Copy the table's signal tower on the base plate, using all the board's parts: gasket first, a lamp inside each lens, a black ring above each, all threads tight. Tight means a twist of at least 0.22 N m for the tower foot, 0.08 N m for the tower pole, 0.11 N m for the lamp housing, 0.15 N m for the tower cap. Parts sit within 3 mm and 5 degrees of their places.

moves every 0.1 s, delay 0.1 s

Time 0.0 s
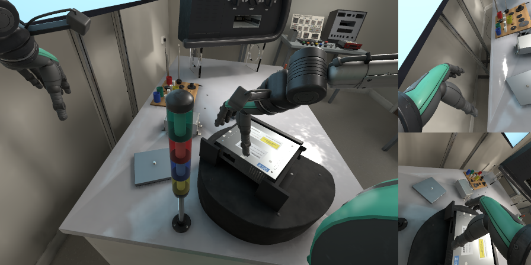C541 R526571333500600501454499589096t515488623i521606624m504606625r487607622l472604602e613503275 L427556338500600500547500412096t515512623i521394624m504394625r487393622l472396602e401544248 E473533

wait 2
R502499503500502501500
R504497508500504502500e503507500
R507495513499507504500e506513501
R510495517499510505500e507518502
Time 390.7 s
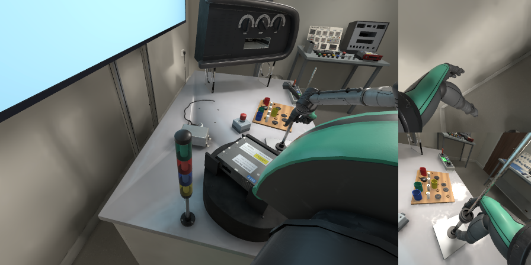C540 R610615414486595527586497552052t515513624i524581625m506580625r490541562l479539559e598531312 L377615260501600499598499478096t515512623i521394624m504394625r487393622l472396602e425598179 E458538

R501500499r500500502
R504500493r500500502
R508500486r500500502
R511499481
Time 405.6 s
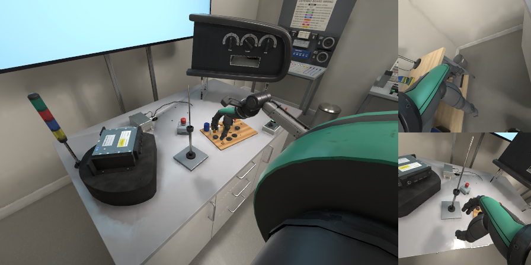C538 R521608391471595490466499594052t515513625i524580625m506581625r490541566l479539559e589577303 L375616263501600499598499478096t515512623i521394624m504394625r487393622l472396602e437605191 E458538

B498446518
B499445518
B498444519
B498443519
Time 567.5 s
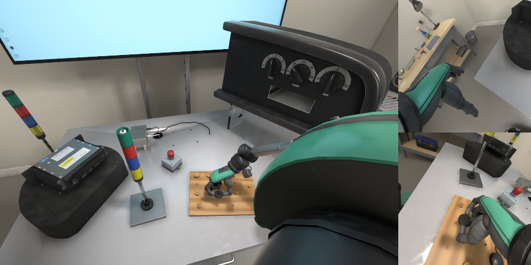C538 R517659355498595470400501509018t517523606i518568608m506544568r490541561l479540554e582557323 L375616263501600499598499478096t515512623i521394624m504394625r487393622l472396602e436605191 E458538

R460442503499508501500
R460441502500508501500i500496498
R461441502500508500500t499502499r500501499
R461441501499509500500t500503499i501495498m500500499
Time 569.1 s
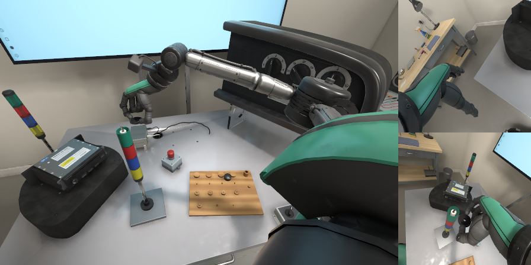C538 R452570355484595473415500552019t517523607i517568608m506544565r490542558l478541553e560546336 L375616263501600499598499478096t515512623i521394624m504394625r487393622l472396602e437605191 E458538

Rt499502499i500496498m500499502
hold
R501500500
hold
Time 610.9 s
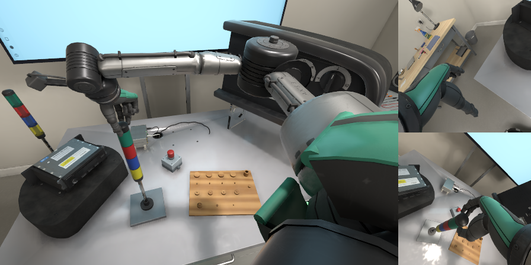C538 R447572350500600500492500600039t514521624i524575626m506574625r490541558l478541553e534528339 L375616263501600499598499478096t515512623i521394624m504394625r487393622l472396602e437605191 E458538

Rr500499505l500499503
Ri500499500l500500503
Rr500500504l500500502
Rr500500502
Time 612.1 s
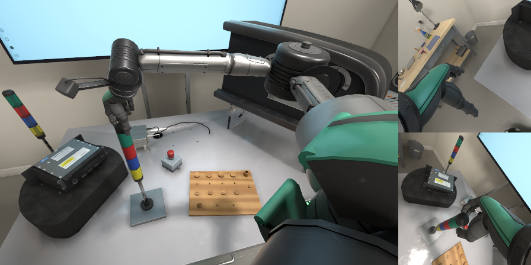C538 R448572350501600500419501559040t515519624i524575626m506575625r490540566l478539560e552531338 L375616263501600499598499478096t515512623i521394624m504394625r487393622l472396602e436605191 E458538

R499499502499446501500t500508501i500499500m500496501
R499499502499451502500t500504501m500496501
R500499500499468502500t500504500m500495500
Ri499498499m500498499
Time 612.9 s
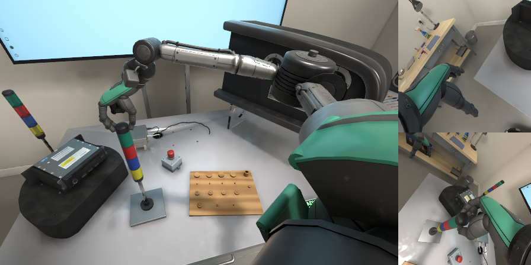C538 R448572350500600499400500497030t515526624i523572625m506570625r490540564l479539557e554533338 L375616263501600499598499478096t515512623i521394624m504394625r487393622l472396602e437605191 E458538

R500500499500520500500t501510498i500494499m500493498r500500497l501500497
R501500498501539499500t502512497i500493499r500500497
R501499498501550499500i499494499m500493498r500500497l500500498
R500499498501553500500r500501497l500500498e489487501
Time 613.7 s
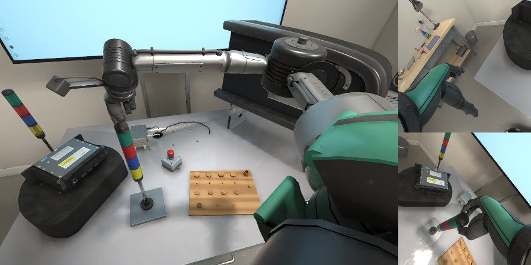C538 R448572350499600499461500592029t515527624i524572625m506570625r490541558l479540552e543527339 L375616263501600499598499478096t515512623i521394624m504394625r487393622l472396602e436605191 E458538

R499499499501536499500t500504500i500498500m500498500
R499499500501516499500t499500500i500501500m500501500r500499501l500499501
Rt500499500m500501500
Rt501499500i500502500m500502500
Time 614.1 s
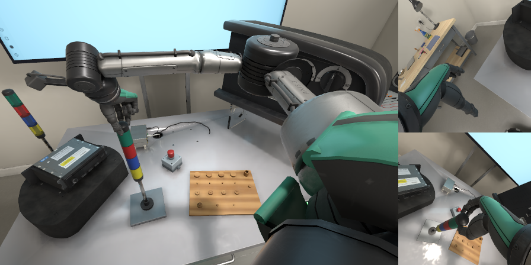C538 R447572350500600500492500600032t514525624i524573625m506571625r491540558l478540553e534527339 L375616263501600499598499478096t515512623i521394624m504394625r487393622l472396602e437605191 E458538

R501500500500500500500t501498500i500503500m500502500
Rm500502500e501497500
Ri500501500
Rt500497500i500499500m500502500r500500502l501500502
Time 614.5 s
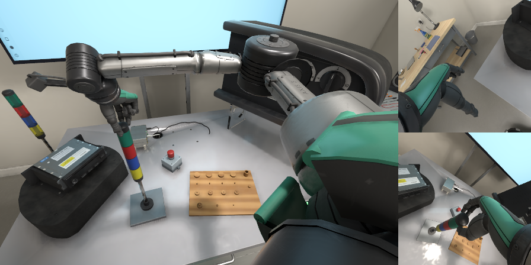C538 R447573350500600500492500600036t515523624i524575625m506573625r491540558l478539553e534527339 L375616263501600499598499478096t515512623i521394624m504394625r487393622l472396602e437605191 E458538

Rt500497500r500500504
R500499500t500497500r500499503l500501504
Rt500498500r500500502l500500503
Rm501500500r500500502l500499504
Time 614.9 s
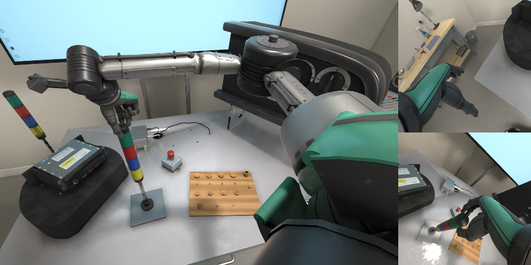C538 R447573350500600500492500600040t515520624i524574625m506575626r491539562l479540557e534527339 L375617263501600499598499478096t515512623i521394624m504394625r487393622l472396602e437605191 E458538

hold
Rr500500502l500500502
R500500500500498500500r500500502
R500500500500481500500
R501500500499462500500r499501501
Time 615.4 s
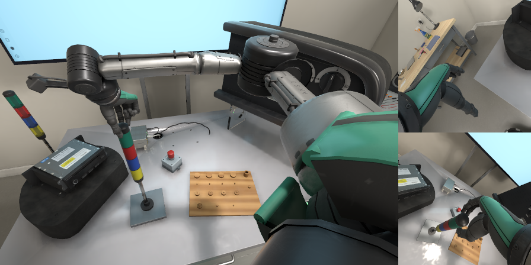C538 R447573350500600500483500599040t515519624i524574625m507575625r491540565l479539560e536527339 L375617263501600499598499478096t515512623i521394624m504394625r487393622l472396602e437605191 E458538

R502500500499450501500r499501501
R503500501500447501500e542507498
R502499501500446501500 Le499502501
R501499501500446501500t500502500i500499500m500497500e525506496
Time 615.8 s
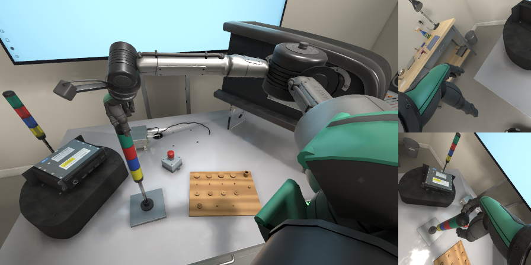C538 R447573350501600500422501563040t515519624i524574625m507575625r490540566l478539560e551530339 L375617263500600499598499478096t515512623i521394624m504394625r487393622l472396602e436605191 E458538

R500501501499447501500t500507500i500493500m500492500
R499498502499450502500t501503500i500497500m500497499
R499499501499465502500t501509498i499496499m499496498r500500499l501500498
Rt502517495i499492498m499493497r500500497
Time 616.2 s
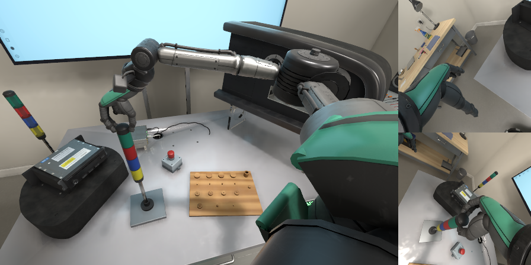C538 R448573350501600500400501507032t515524624i524572625m507570625r490540566l478539560e554533338 L375617263501600499598499478096t515512623i521394624m504394625r487393622l472396602e437605191 E458538

R501499499500496500500t502524492i498488497m499490496l501500497
Rr500500497
Rt501523492i498485496m500488496r500500497l501500497
R500499499500501500500t501523493
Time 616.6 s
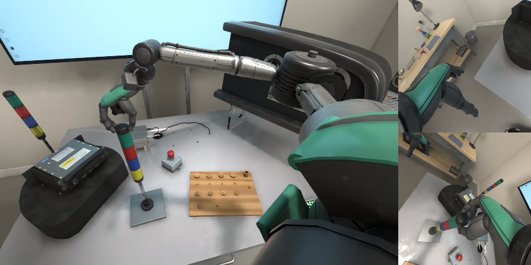C538 R448573350500600500400500500028t515527623i523572625m505569624r490540562l479539556e554534338 L375617263501600499598499478096t515512623i521394624m504394625r487393622l472396602e437605191 E458538

R500499499500516500500r500500497l500500498
R501499499500534500500l500500498
R501499498500546500500t503524492i499486497r500501497l500500498e501489499
R500499498500549500500
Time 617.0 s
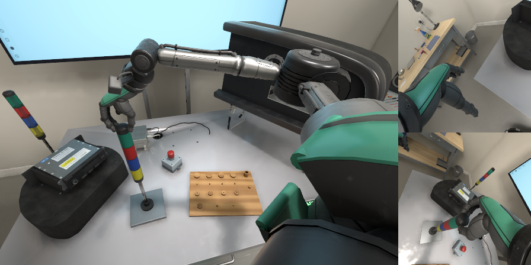C538 R448573350500600499407500538028t514527623i524571625m506569624r490540559l479539553e555531338 L375617263501600499598499478096t515512623i521394624m504394625r487393622l472396602e437605191 E458538

R499500499501550500500r500501498l500501498
R499499499501550499500
R499499499501545499500e467490502
R499499500500538499500r500501499l500501499
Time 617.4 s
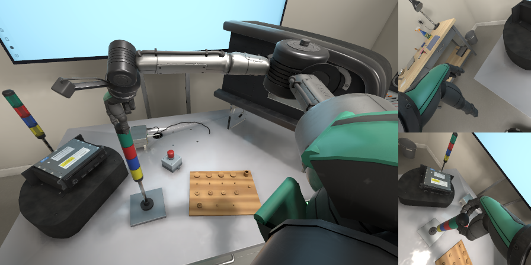C538 R447572350499600500451500587028t513527623i524571625m506569624r490541557l478540551e545528339 L375616263501600499598499478096t515512623i521394624m504394625r487393622l472396602e437605191 E458538

R500499500500534499500
R500499499500532499500t505521494i498488497m500490497
R500499499501522499500t503509498i499495499m500496499
R500499500501510499500t501500500i500501500m499500500r500499501l500499501
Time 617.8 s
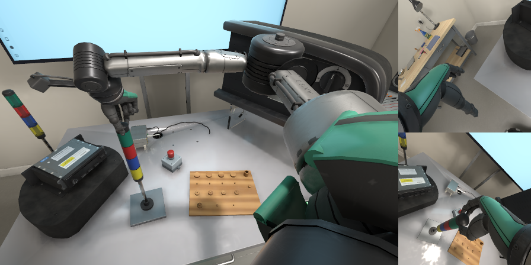C538 R447572350499600500490500600028t511526623i524570625m506569625r490542556l478541551e535526339 L375616263501600499598499478096t515512623i521394624m504394625r487393622l472396602e437605191 E458538

Rt501499500i500502500m500501500
Rt502499500i500502500m500501500
Rt501498500i500502500m500502500
Rt501497500i500504500m500503500
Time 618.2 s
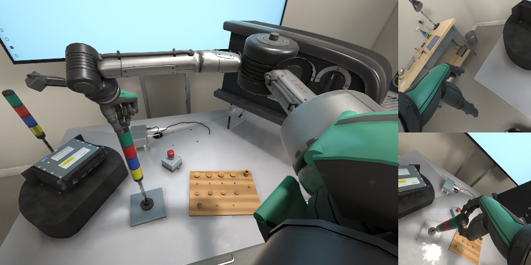C538 R447572350500600500492500600033t512524624i524573625m506571625r490541557l478540552e534526339 L375616263501600499598499478096t515512623i521394624m504394625r487393622l472396602e436605191 E458538

Ri500502500
Rt501497500r500500502l501500502
Rt502497500m500501500r500498503l501500503
Rr500499505l501499503
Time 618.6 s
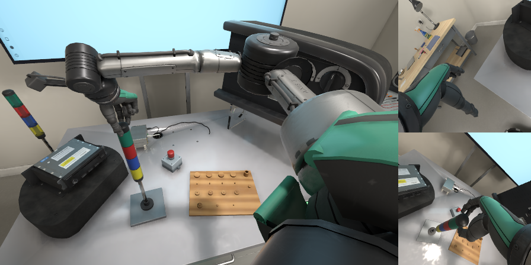C538 R447572350500600500492500600038t513521624i524575625m506574625r490541558l478540553e534526338 L375616263501600499598499478096t515512623i521394624m504394625r487393622l472396602e437605191 E458538

Rt501498501i499500500l500499505
Rt501499501
Rr500500502l500500503
Rr500500502
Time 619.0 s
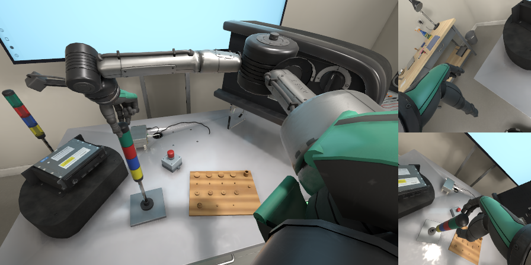C538 R447572350500600500492500600041t515519624i523575625m506574625r490540563l478539558e534526338 L375616263501600499598499478096t515512623i521394624m504394625r487393622l472396602e436605191 E458538

Rt500498500i500502500m500502500r500500502l501500501
Rt500496500i500504500m500505500r500500502
Rt500496500
Rr500501501
R500500500500499500500
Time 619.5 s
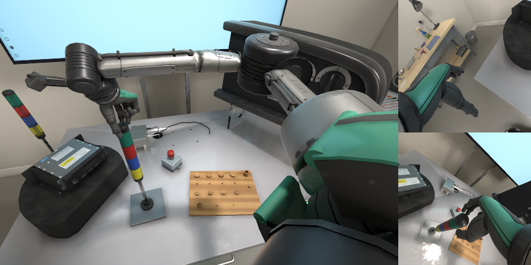C538 R447572350500600500492500600049t515515625i523579625m506579625r490540566l479539559e534526338 L375616263501600499598499478096t515512623i521394624m504394625r487393622l472396602e436605191 E458538

R500500500499485500500
R501500500499466500500e533502502
R502500501500454501500
R503499502500450501500
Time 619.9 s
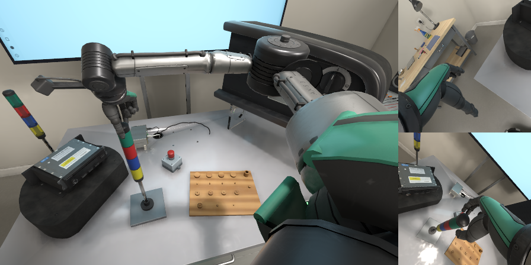C538 R447573350500600500455500589049t515515625i523579625m506579625r491540566l479539559e544528339 L375617263501600499598499478096t515512623i521394624m504394625r487393622l472396602e437605191 E458538

R502500502500450501500
R501499502500450501500
R500499502499450501500
R500500503499451501500e508505499 Le500501500
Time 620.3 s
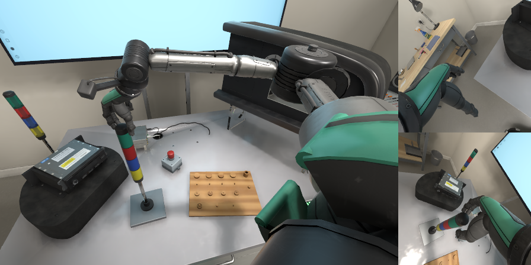C538 R448573350501600500408501540049t515515625i523579625m506579625r491540566l479539559e554532338 L375617263501600499598499478096t515512623i521394624m504394625r487393622l472396602e437605191 E458538

R499499502500465502500
R500499501500484502500t500503500i500499500m500499500
R500499500t500508500i500493500m500493500
Rt500513500i500488500m500488500
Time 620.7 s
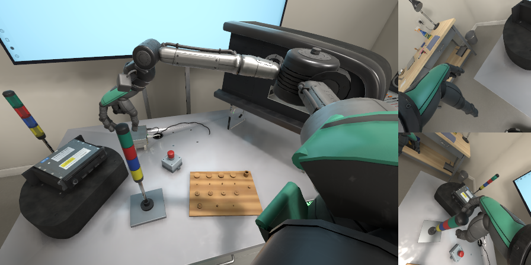C538 R448573351500600500400500509044t515518625i523577625m506577625r491540566l479539559e555532338 L375617263501600499598499478096t515512623i521394624m504394625r487393622l472396602e437605191 E458538

Rt500512500i500489500m500488500
Rt500501500i500500499m500498500
Rt501510496i499495498m500499498r500500499l500500499
Rt503521493i499490497m500494496r500500497l500500497
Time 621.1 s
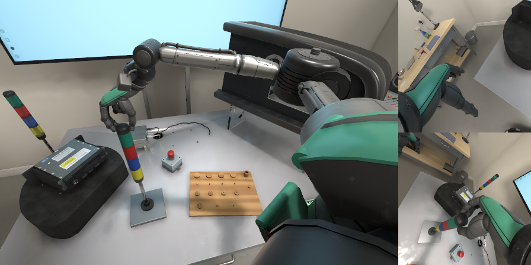C538 R448573351500600500400500510031t515525624i524572625m506569625r491540566l479539559e555532338 L375617263501600499598499478096t515512623i521394624m504394625r487393622l472396602e437605191 E458538

Rt503522493i499488498m500492497
R501499500500501500500t503522493i498485497m500490497r499500497l501500497
R501499499500508500500r499500497
R501499499500518500500i498484496r500500497l501501498
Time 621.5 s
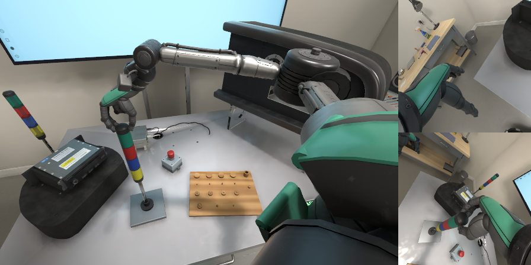C538 R448573351500600500401500513027t514527623i524572625m506568624r490540562l479539555e555532338 L375617263501600499598499478096t515512623i521394624m504394625r487393622l472396602e437605191 E458538

R501499499500525499500t504522493r500500497l500500498
R501499499500527499500t507526491i498483496m499489496l500500498
R501499498500527500500t509529489i497482495m499487495r500501497l500500498
R501499498501527500500t510532487i496480494m499486494l500501498e492494501
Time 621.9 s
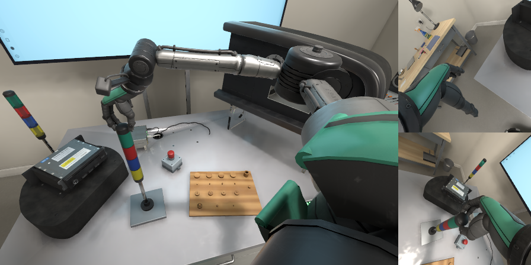C538 R448573351500600499412500547026t511528623i525571625m506567624r490540558l479540553e555531338 L375617263501600499598499478096t515512623i521394624m504394625r487393622l472396602e437605191 E458538

R501499499501528499500m500486495 Le499502501
R501499499500529499500t511532487r500501499l500501499e485491501
R501499497500530500500i497479494m500489496l500501499 Le499504501
R501499497500530499500e481495502
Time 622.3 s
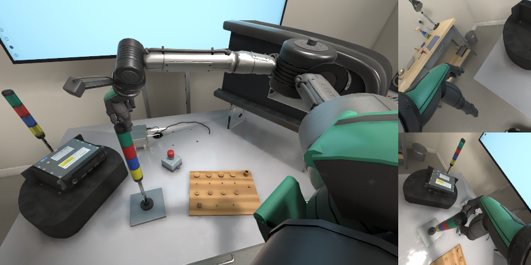C538 R448571351499600500437500578021t510531622i524571625m506563623r490542557l478541551e550526338 L375616262501600499598499478096t515512623i521394624m504394625r487393622l472396602e436605191 E458538

R500498497500530499500t513532487i496476493m499489496r499501499l500501500
R500500497500530499500t511523490i496473491m500494498
R500500496500530499500t502512495i499487496m500495499e473495500
R499499496500529499500t499504500i500491498m500498501e473494499
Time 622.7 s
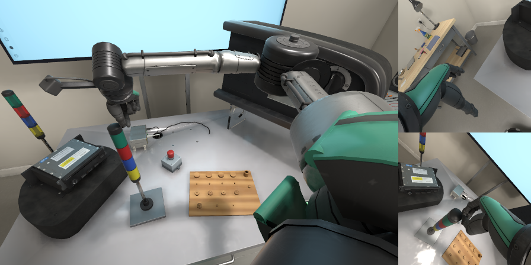C538 R449572350499600500475500597000t518553616i522558623m506552619r490543556l478542551e540527339 L375616263501600499598499478096t515512623i521394624m504394625r487393622l472396602e436605191 E458538

R498499496500520499500t499499502i500494499m500501502r500501499e481496499
R498500497t499496503i500494499m500502502e489498499
Rt499490504i500499499m500506502r500500501l500499501
Rt498476507i500510501m500516504r500500504l501498503
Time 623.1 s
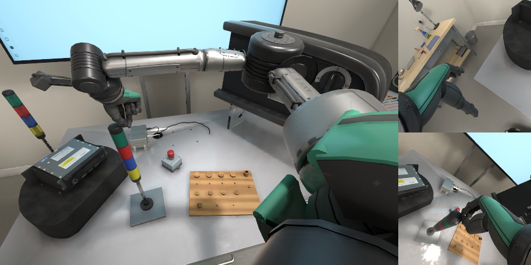C538 R449572350500600501493499600000t517552617i523559624m506554622r490543556l478542551e536525338 L375616263501600499598499478096t515512623i521394624m504394625r487393622l472396602e436605191 E458538

Rt498465507i501518501m501522504r500497507l501497506
Rt499465506i500518501m500520502r500498505l501499504
Rt502475501i500511500l500500503
Rt501490500m500505500r500500502l500500502
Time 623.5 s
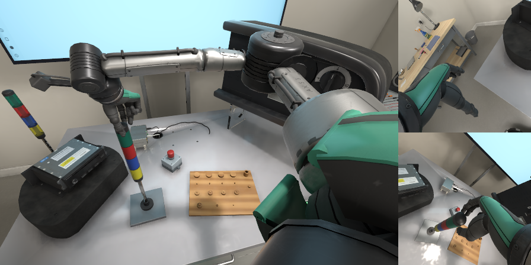C538 R449572350500600501492499600049t515514625i523578625m506578625r490541562l478539557e535525339 L375616263501600499598499478096t515512623i521394624m504394625r487393622l472396602e437605191 E458538

Rt500499500r500500502
Rt500503500r500500502l501500502
Rr500500502
hold
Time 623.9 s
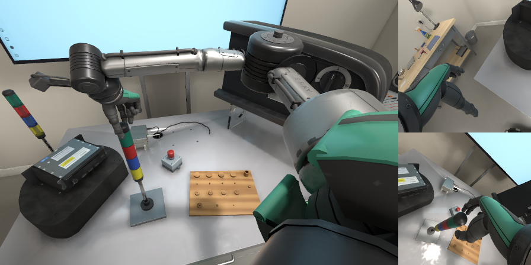C538 R449572350500600500492500600051t515513624i524579625m506579626r490541565l479539559e535525338 L375616263501600499598499478096t515512623i521394624m504394625r487393622l472396602e436605191 E458538

hold
R500500501499478500500
R499500502499456500500
R501500503500444501500e547507499
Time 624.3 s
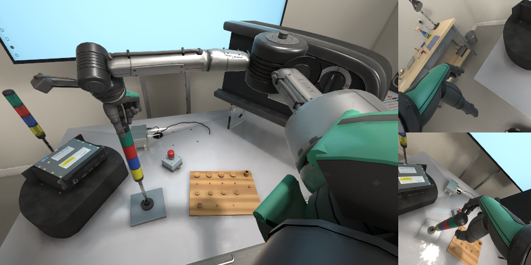C538 R449572350501600499464501593051t515514624i523579625m506579626r490541566l479539559e543527339 L375616263501600499598499478096t515512623i521394624m504394625r487393622l472396602e437605191 E458538

R501500502500446501500
R500498502500464502500
R499499501t500503500i500497500m500497500
R498499500500497501500t500508500i500492500m500491500
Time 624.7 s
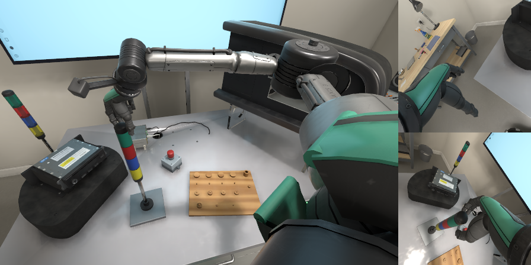C538 R448572351500600500423500564050t515514624i523579625m506579626r490541566l479539559e552529338 L375616263501600499598499478096t515512623i521394624m504394625r487393622l472396602e436605191 E458538

R499500499t500512500i500488500m500488500
Rt500511500i500488500m500487500
Rt500510500i500499500m500494500
Rt500500499i500498499m500499499
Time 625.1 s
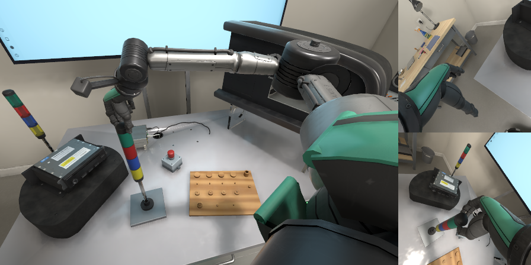C538 R448572351500600500423500564029t515525625i524571626m506567626r490541566l479539559e553529338 L375616263501600499598499478096t515512623i521394624m504394625r487393622l472396602e437605191 E458538

Rt501512497i499491498m500494497r500500499l500500499
Rt502524492i498483496m499487494r500500497l500500497
R501500500500502500500t503532487i497480494m499483492
R502500499500511500500t503533487i497479494r500500497l501501497
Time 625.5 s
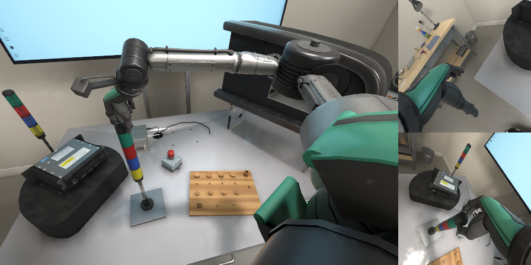C538 R448572351500600500423500564026t515527624i524570626m506565624r490541563l479539557e553529338 L375616263501600499598499478096t515512623i521394624m504394625r487393622l472396602e437605191 E458538

R502499498500521500500t503533487i497478493m500484494r500500497
R501499498500527499500i497477493l501501498
R501499499500529499500t507532487r500501497l500500498
R502500499500529499500e478493501
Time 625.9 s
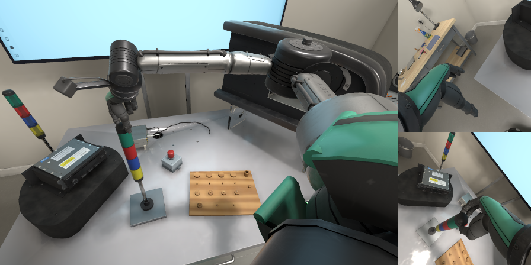C538 R449572350500600500449500586024t509528623i525569626m506565625r490541560l479540554e547528339 L375616263501600499598499478096t515512623i521394624m504394625r487393622l472396602e437605191 E458538

R503500499500529499500t512533487r500501497l500500498
R504499499500530499500
R502499498500528500500t511530488m499489495r500501498l500501498
R500499498501518500500i497476492m500493498
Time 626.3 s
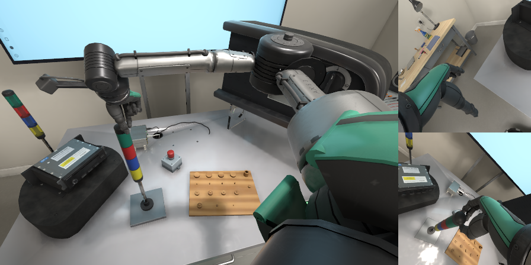C538 R450572350499600500486500599000t517547618i522558623m506552620r490542557l478541552e538526339 L375616263500600499598499478096t515512623i521394624m504394625r487393622l472396602e436605191 E458538

Rt501511495i499490497m500497500
R497499499500501499500t499499501i500498500m500504502r500500501l500500501
R498499499t498480506i501512502m500518504r500497503l500499503
Rt498467507i501519502m501524504r500499505l501498507
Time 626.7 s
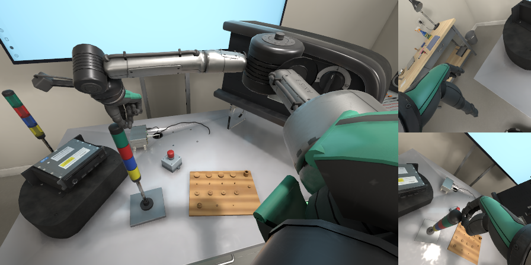C538 R450572350500600500493500600000t516546619i523560624m506558623r490541558l478541552e536526339 L375616263501600499598499478096t515512623i521394624m504394625r487393622l472396602e436605191 E458538

Rt499466506i501521502m501522503r500499505
Rt502474502i500512501
Rt501490500i500504500r500500502l500500502
Rt500500499r500500502
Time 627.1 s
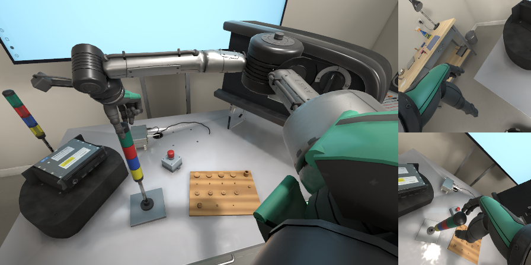C538 R449572350500600500492500600053t515511625i523580626m507579625r490540563l479539558e536526339 L375616263501600499598499478096t515512623i521394624m504394625r487393622l472396602e437605191 E458538

Rt500504500r500500502l500500501
Rr500500502
hold
hold
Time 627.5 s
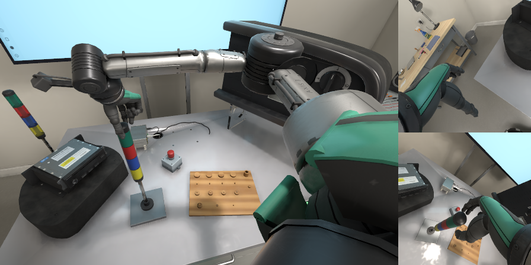C538 R449572350500600500492500600051t515514624i523579625m507579625r490540565l479539559e536526339 L375616263501600499598499478096t515512623i521394624m504394625r487393622l472396602e436605191 E458538

R499500500500480500500e519500501
R498500501499459500500
R499499502499449500500
R500500502500451501500
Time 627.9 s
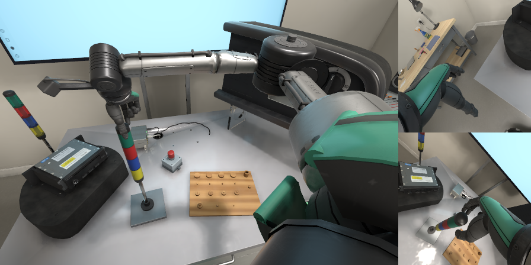C538 R449573350501600499450501587051t515514624i523579625m507579625r490540566l479539559e546528339 L375617263501600499598499478096t515512623i521394624m504394625r487393622l472396602e437605191 E458538

R500499501500468502500
R499499501500486502500t500503500i500497500m500497500
R498500500500497501500t500508500i500492500m500491500
R499500500t499512500i500488500m500488500
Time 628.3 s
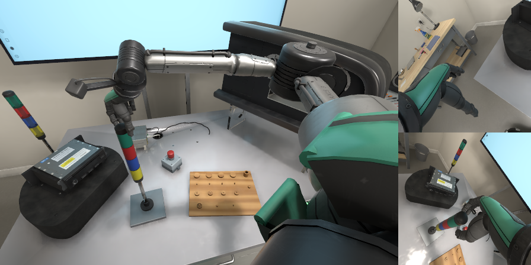C538 R448573351500600500427500569044t516517625i523576625m507576626r490540566l479539559e552530338 L375617263501600499598499478096t515512623i521394624m504394625r487393622l472396602e437605191 E458538

Rt499511500i500488500m500487500
Rt500510500i500499500m500494500
Rt500500499i500497499m500499499
Rt501513496i499490497m499493496r500500499l500500499
